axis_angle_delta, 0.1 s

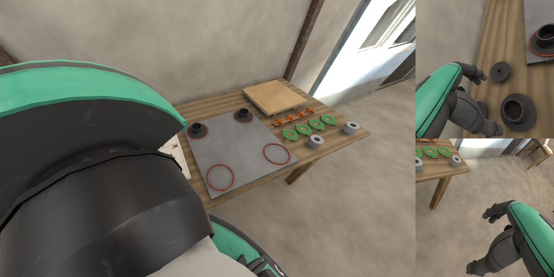R 512 -290 324, 0 0 -100, 98 18 0, 84, tips 15 -3 125, 24 96 126, 6 97 125, -10 40 66, -21 40 59. L 158 712 157, 0 0 -100, -97 -24 0, 84, tips 15 3 124, 24 -96 125, 6 -96 125, -10 -41 66, -21 -39 60. Base. Head 52 48. Camera 74 62 587, 37 53 -77, 79 -61 -5

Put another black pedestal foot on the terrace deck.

right position: 0.0 0.0 0.0; thumb: 0.0 0.0 0.0; index: 0.0 0.0 0.0; middle: 0.0 0.0 0.0; ring: 0.0 0.0 -0.1; little: 0.0 0.0 0.0
left position: -0.1 0.1 -3.0; rotation: 0.90 -0.39 0.21 0.1; gripper: 8.4; thumb: 0.0 -0.1 -0.1; middle: 0.0 0.0 -0.1; ring: 0.0 0.0 0.0; little: 0.0 0.0 0.0
head: -0.1 -0.1
